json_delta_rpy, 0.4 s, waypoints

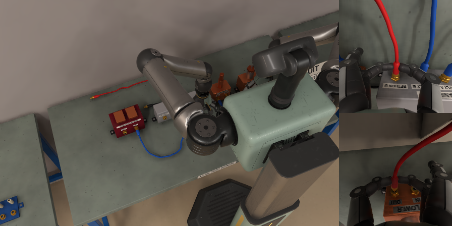R 421 -260 34, 4 6 -100, -2 100 5, 8, tips 0 -15 127, 23 78 145, 0 10 130, -23 78 145. L 426 68 34, 3 0 -100, 0 100 0, 7, tips 0 15 128, 23 -78 145, 0 -10 130, -23 -89 140. Base. Camera -351 479 1372, 52 -16 -84, -36 -93 -4

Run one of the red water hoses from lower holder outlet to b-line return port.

{"right": {"position": {"x": 0.2, "y": -0.4, "z": -4.7}, "rotation": {"roll": 0.1, "pitch": 0.3, "yaw": 0.2}, "grip": 0.00, "thumb": {"thumb_x": 0.0, "thumb_y": 11.0, "thumb_z": -4.9}, "index": {"index_x": 0.0, "index_y": 0.8, "index_z": -0.3}, "middle": {"middle_x": 0.0, "middle_y": -20.0, "middle_z": -13.5}, "ring": {"ring_x": 0.0, "ring_y": 0.4, "ring_z": -0.2}}, "left": {"position": {"x": -0.2, "y": 0.0, "z": 0.0}, "rotation": {"roll": -0.1, "pitch": 0.0, "yaw": 0.1}, "grip": 0.00, "thumb": {"thumb_x": 0.0, "thumb_y": -12.0, "thumb_z": -7.5}, "index": {"index_x": 0.0, "index_y": -1.0, "index_z": 0.0}, "middle": {"middle_x": 0.0, "middle_y": 21.2, "middle_z": -14.5}, "ring": {"ring_x": 0.0, "ring_y": 0.3, "ring_z": 0.2}}, "base": {"forward": -0.3, "left": 0.2, "turn_left": 0.0}}
